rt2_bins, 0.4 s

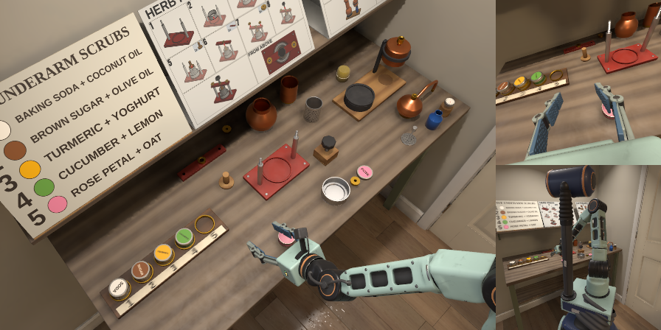R 334 481 101, 47 66 -59, 81 -58 0, 77. Base. Camera -103 410 1174, 51 14 -85, 26 -97 0

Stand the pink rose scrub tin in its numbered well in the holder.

0 151 84 120 129 128 103 113 128 128 128
